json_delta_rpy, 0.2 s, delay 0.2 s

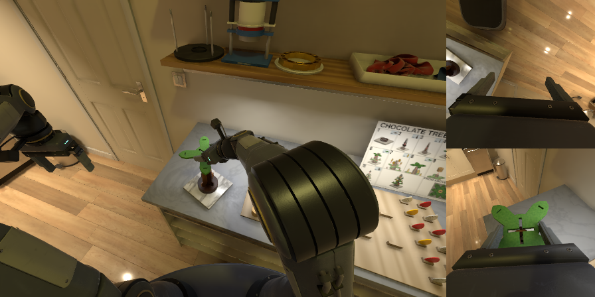R 510 57 1107, 51 57 -64, 75 -67 0, 77. L 400 463 1164, 0 0 -100, 0 100 0, 110. Base. Camera 54 0 1585, 70 -2 -71, -3 -100 0

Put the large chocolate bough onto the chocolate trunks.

{"right": {"position": {"x": 0.3, "y": 0.1, "z": -3.6}, "grip": 0.65}}
